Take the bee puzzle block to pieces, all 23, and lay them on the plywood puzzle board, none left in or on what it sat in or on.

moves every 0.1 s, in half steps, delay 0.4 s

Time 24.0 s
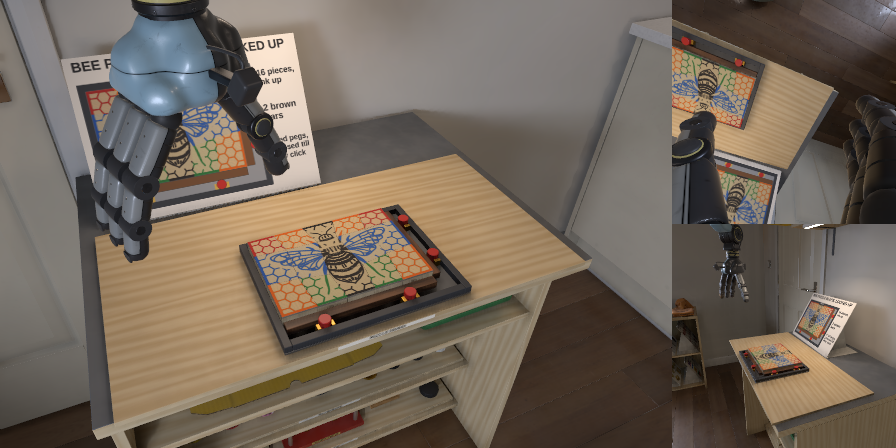C538 R462571360500600500426500433153t500408676i530590678m500590678r470590678e549440315

hold
Ri500503499r500503499
Ri500513494r500513494
Ri500520490r500520490
Ri500528483r500528483
Ri500522485r500522485
Ri500512491r500512491
Ri500506495r500506495
Ri500503497r500503497
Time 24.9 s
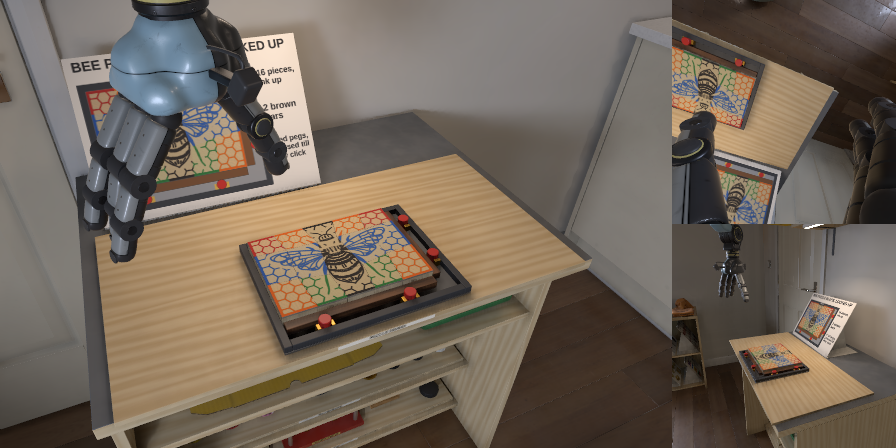C538 R462571360500600500426500433153t500408676i530606671m500590678r470606671e549440315

hold
R510508512500502500500t500504500m500497500
R524522528500504500500t500507500m500493500
R546542552500508500500t500510500m500490500
R564556568500512500500t500510500m500490500
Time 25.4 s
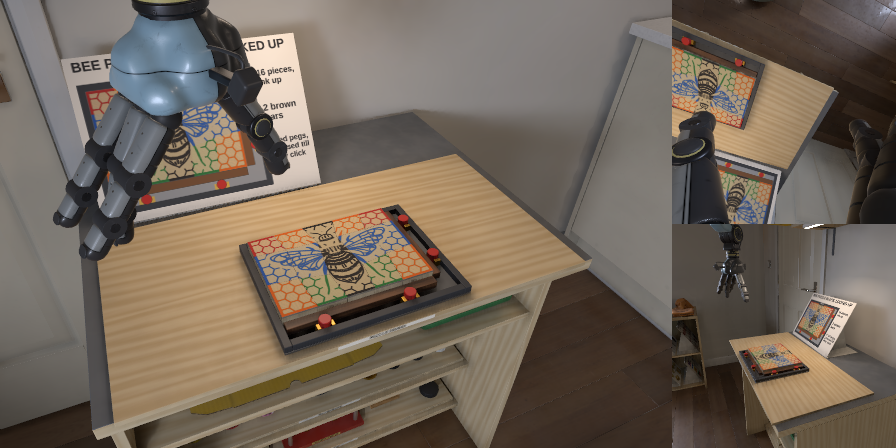C538 R462571360500600500426500433153t500407676i530623659m500590678r470623659e549440315

R576566578500514500500t500510499m500490499
R574566578500512500500t500508499m500490499
R570562578500512500500t500507500m500489500
R566558578500514500500t500506500m500489500
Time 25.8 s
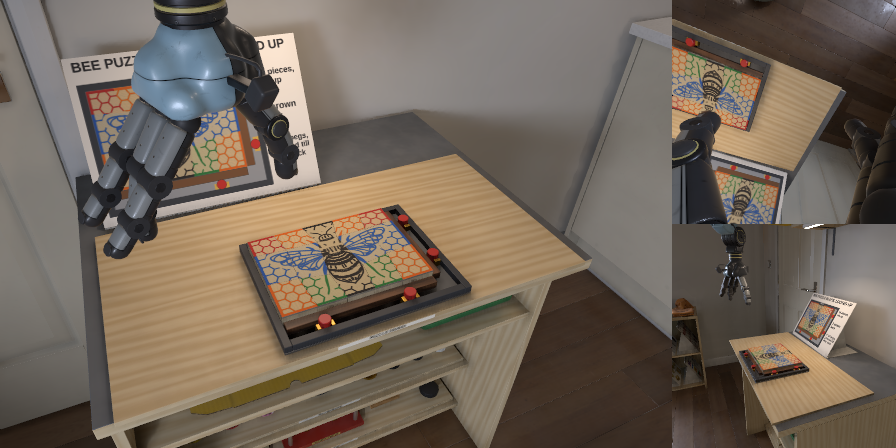C538 R466575365500600500424500435145t500414676i530621660m500583679r470621660e549441317

R568558576502514500500t500507500m500489500
R572558574502514500500t500507500m500489500
R566552564502512500500t500508499m500489500
R552544554502510502500t500508499m500495500
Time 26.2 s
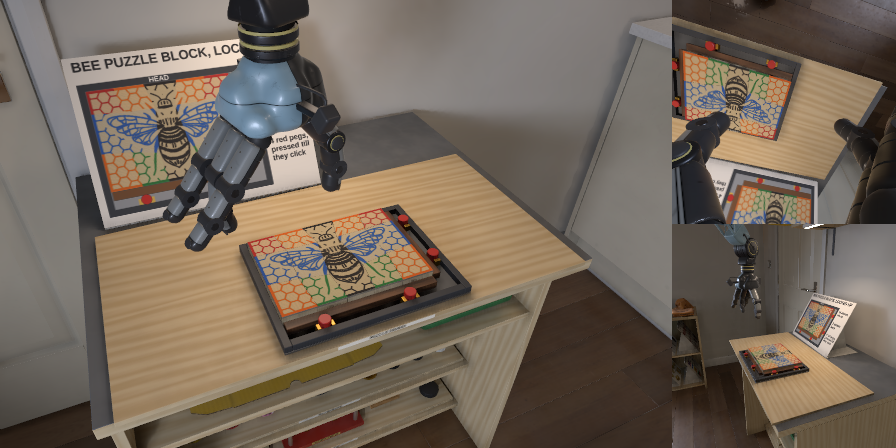C538 R480589380500600499419500442122t500425676i530621660m500570678r470621660e551445327

R530530536t500509500m500495500
R514514516500502500500t500509500
Rt500510500
Rt500501500i500503497m500493500r500503497
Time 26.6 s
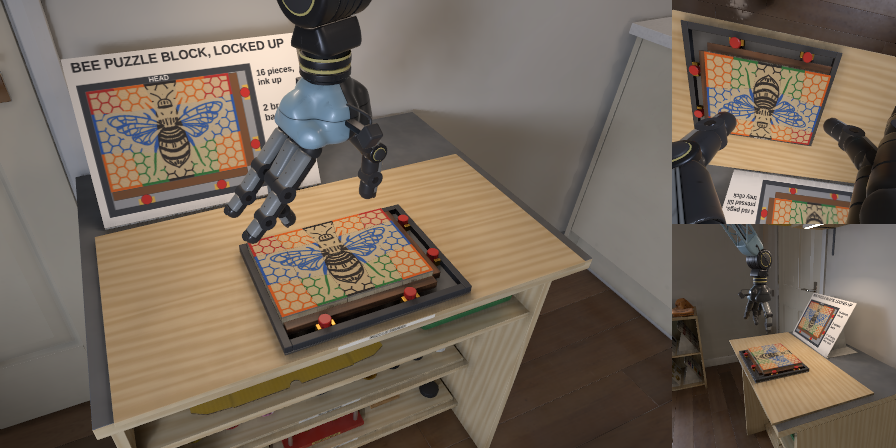C538 R494600395500600499413500450101t500432676i530621660m500556678r470621660e552450337

Rt500508500i500500499m500481498r500500499
Rt500499500i500504497m500501500r500504497
R502500502500504500500t500502500m500504500
R510506510500516500500t500504500m500505499
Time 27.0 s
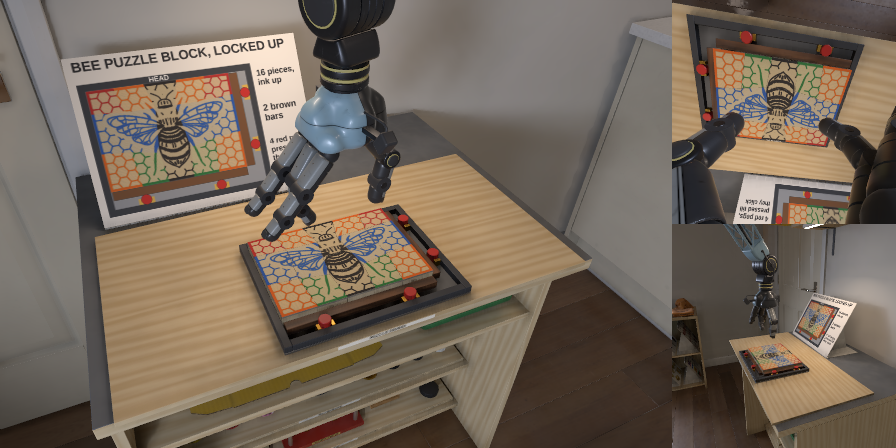C538 R498604400500600499412499452086t500442676i530621660m500552678r470621660e553452341

R520514522500532500500t500508497m500495493
R532524536500550502500t500511492m500491488
R540530544500564502500t500512487m500490485
R544532548500570502500t500511485m500491489
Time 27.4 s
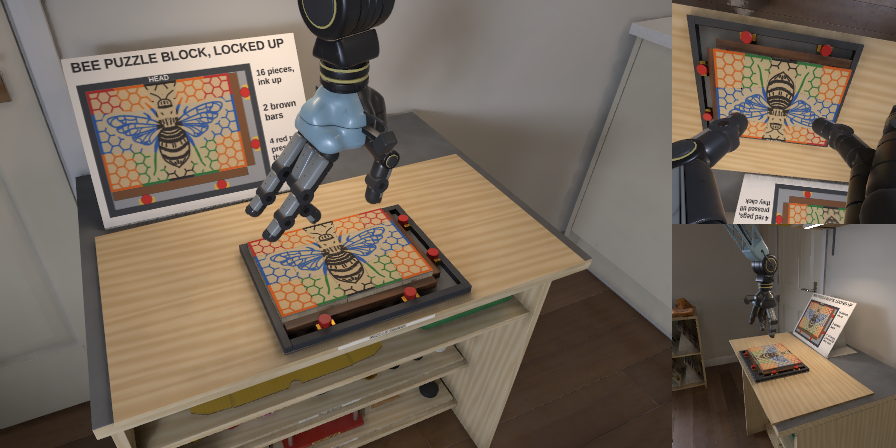C538 R498604400500600500412499453078t500445676i530621661m500546678r470621661e553452341

R544532546500570502500t500511488m500490494
R544532546500568502500m500491498
R544532548502568502500t500505497m500497499e482524518
R542532548502570502500t500503500m500497500
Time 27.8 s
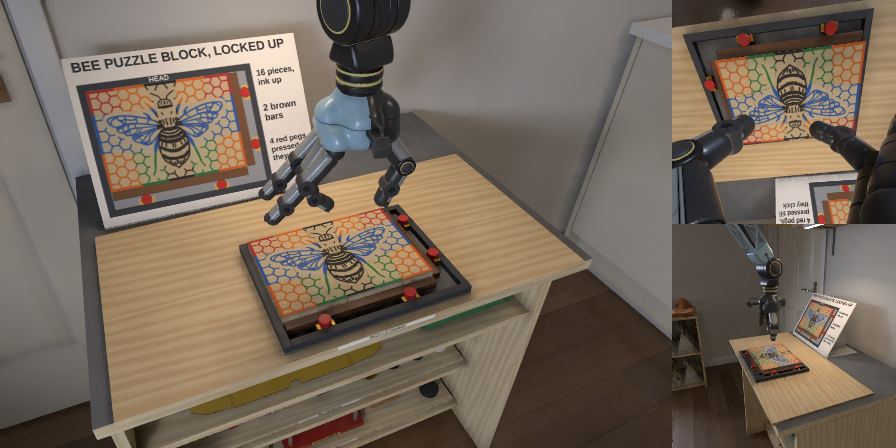C538 R504608407499600500401499483058t500456669i530623659m500537666r470623659e552454343

R540532544502570502500t500503501m500498500
R542532546502568502500t500495505m500496499
R542532548502568500500t500503501i500502498m500499500r500502498
R542532548502568500500
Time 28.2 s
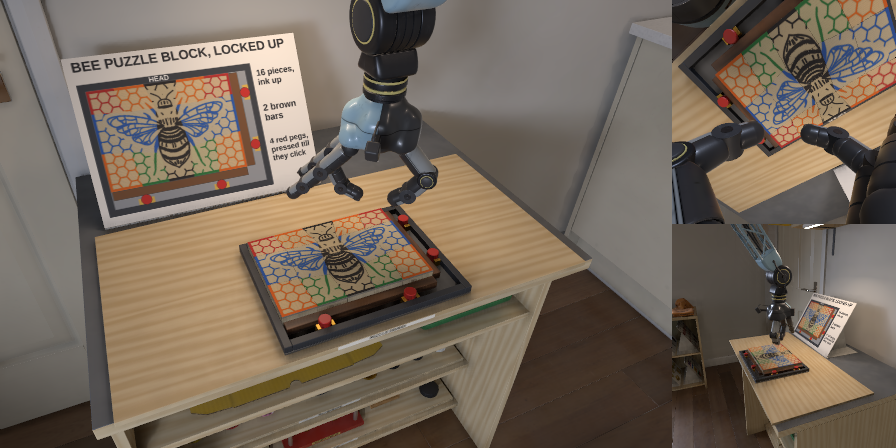C538 R512615416497600500405497531036t500468656i530623659m500528660r470623659e549459348

R540536544502564500500
R530542532502546502500i500503497r500503497
R516544516502524500500
R506530504502508500500
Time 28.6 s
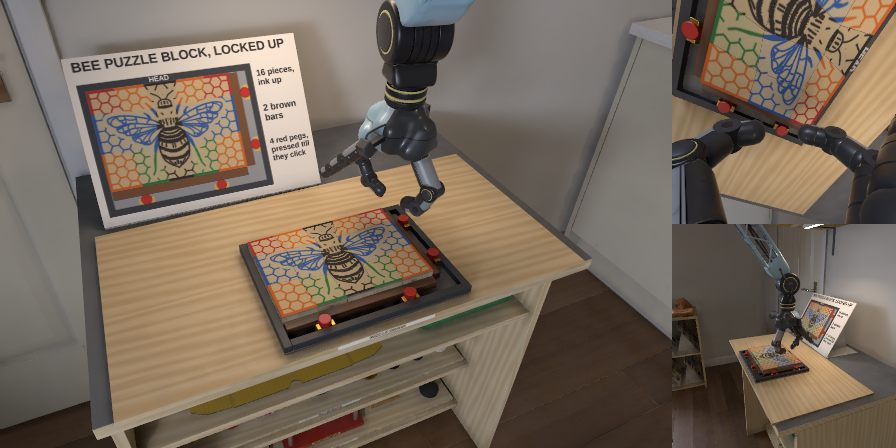C538 R521621426497600502431496572034t500468659i530623659m500525660r470623659e546464352

R500510500502502500500
hold
hold
R500504500
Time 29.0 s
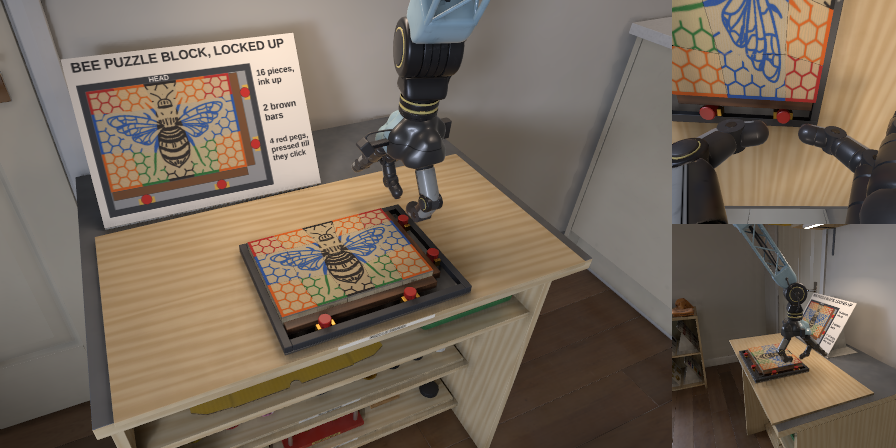C538 R527629433498600504459496591031t500472658i530622659m500526660r470622659e543471357

R502516504
R502530508
R502530506
R500520502
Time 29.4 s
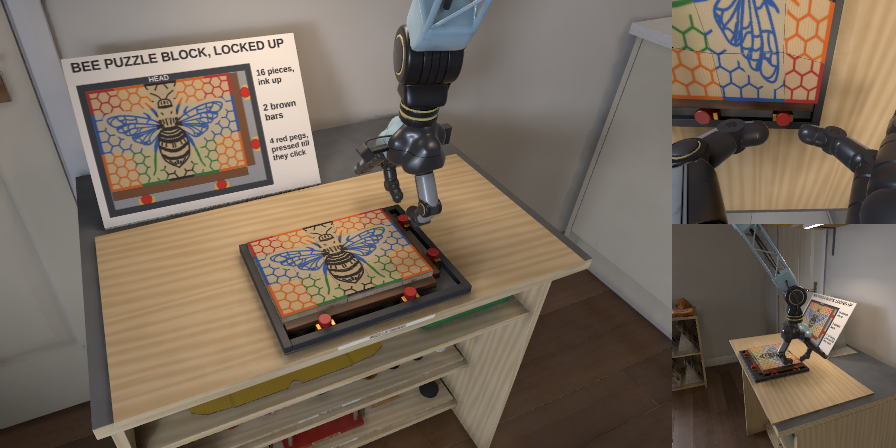C538 R527631433498600504460495592031t500472658i530622659m500526660r470622659e543472358

hold
hold
hold
R502500500
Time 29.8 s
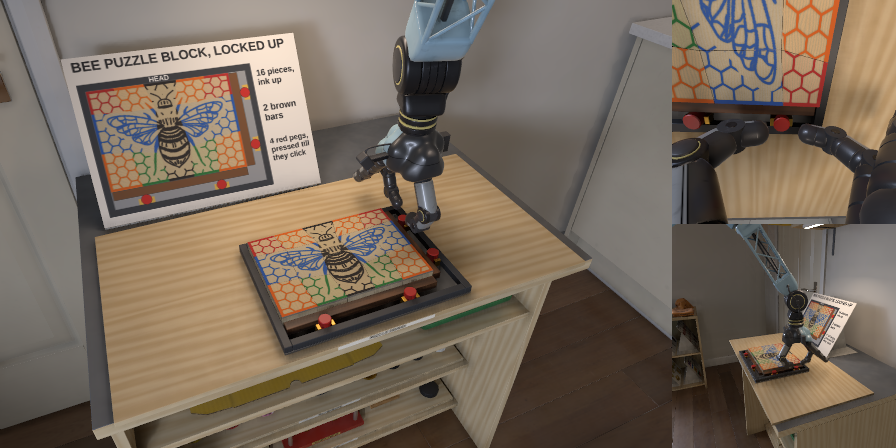C538 R527635434498600504460495592031t500472658i530622659m500526660r470622659e542475360

hold
hold
Rt500501500i500502498m500498500r500502498
Rt500504500m500495500
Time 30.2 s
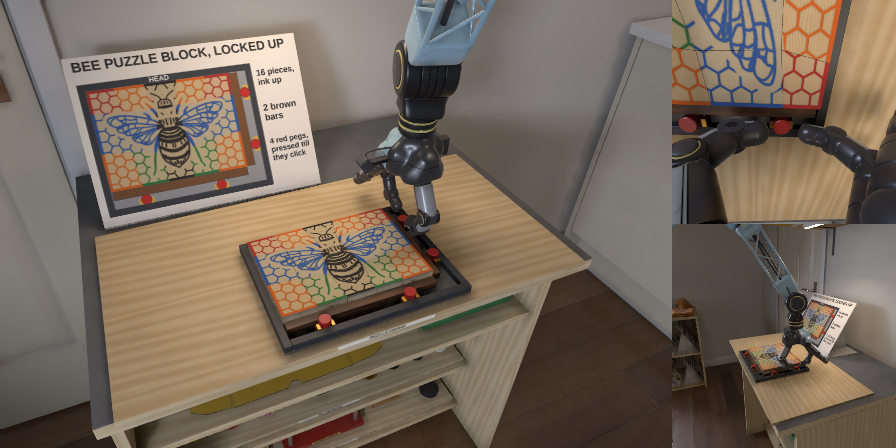C538 R527636434498600505460495592031t500472658i530622659m500526660r470622659e542476361

hold
Rt500504500i500503497m500495500r500503497
Rt500504500m500495500
Rm500495500
Rt500504500m500495500
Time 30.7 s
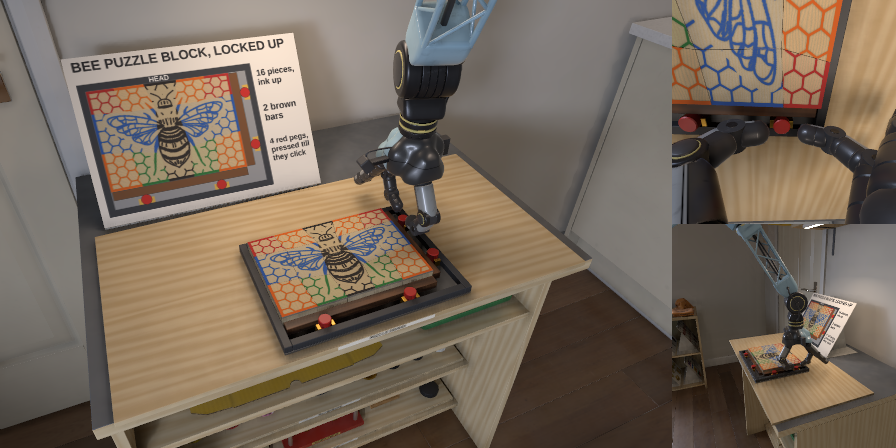C538 R527636434498600505460495592028t500473658i530622660m500524660r470622660e542476361

Rt500504500m500495500
Rt500504499m500495500
Rt500504499m500495500
Rt500502498m500496498
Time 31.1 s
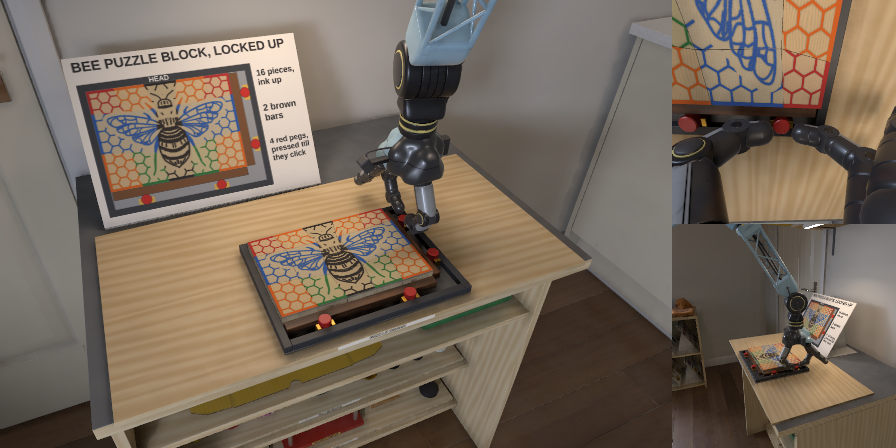C538 R527636434498600505460495592018t500477658i530621660m500518660r470621660e542476361

Rt500508495i500500499m500488492r500501499
Rt500513492i500497503m500480486r500497503
Rt500515491i500494505m500477484r500493505
Rt500516491i500494505m500476484r500492506
Ri500493505r500492506
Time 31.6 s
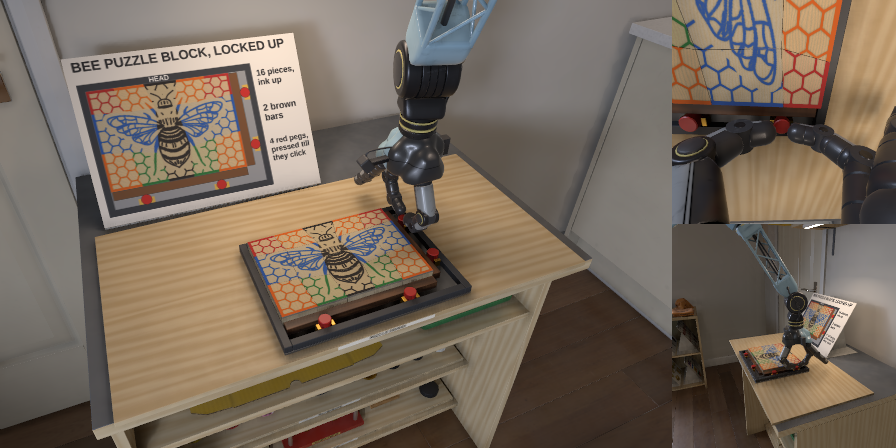C538 R527636434498600505460495592011t500479659i530621660m500514661r470621660e542476361

Ri500494504r500492505
Ri500496503r500494504
Ri500495503m500475484
Rr500495503
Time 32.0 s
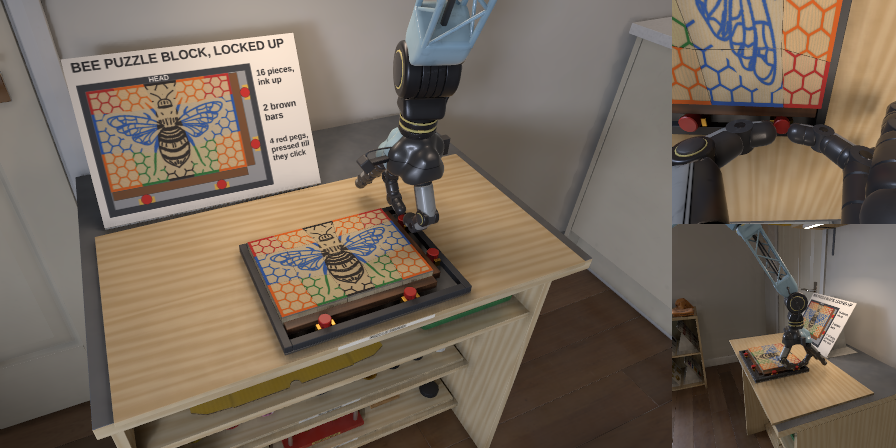C538 R527636434498600504460495592011t500480658i530615665m500514661r470614666e542476361

R500496500i500498501r500496502
R500486498i500497501
R502474498i500496502r500498501
R502460500i500496502m500476483r500497502
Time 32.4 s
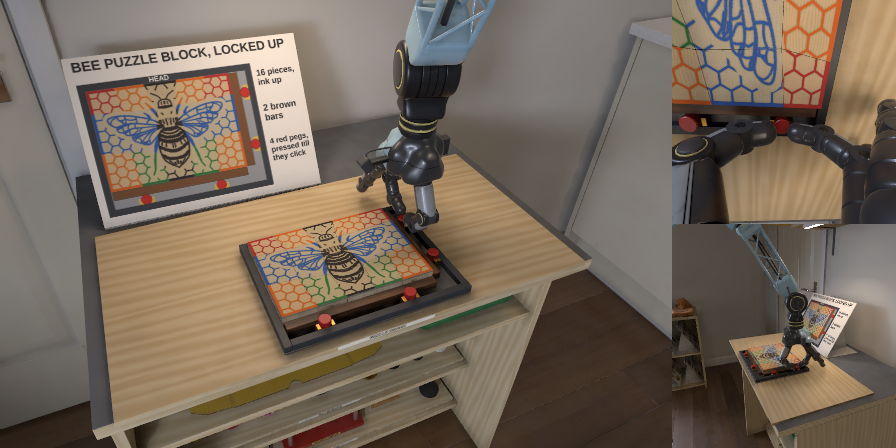C538 R527636434498600504460495592011t500480659i530609670m500514661r470607671e542476361

R504452506t500516489i500495503r500496502
R508458514
R522474532r500499500
R538486556i500499500r500499500
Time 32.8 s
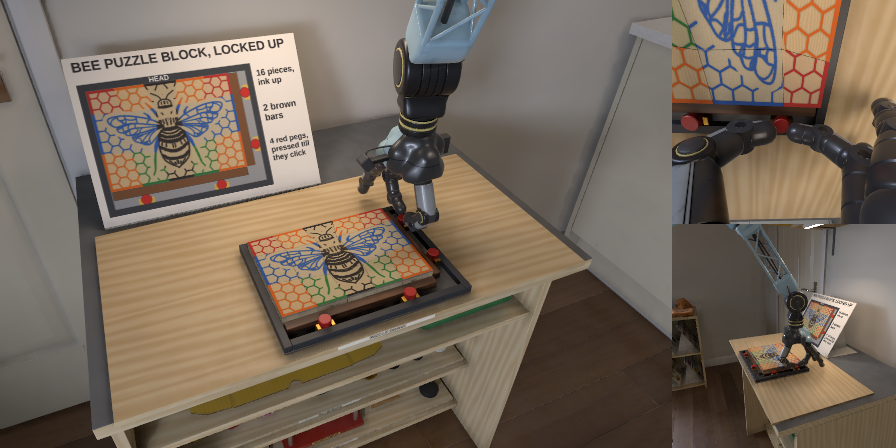C538 R527635434498600504460495592010t500480660i530603673m500513661r470602673e542475360

R548502570e520530538
R544518570r500497501
R530530550i500498501r500497501
R512540526
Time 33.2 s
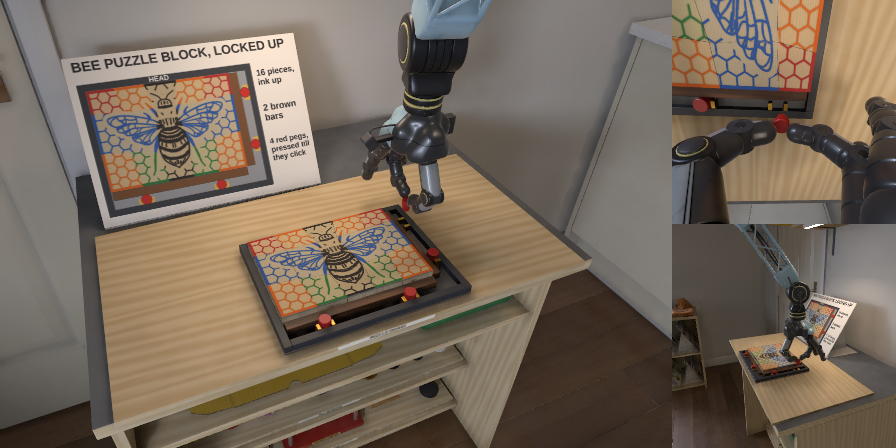C538 R529627437498600505460495591010t500480660i530599675m500513661r470598675e545471358

R500544508
R498540498
R502524500
hold
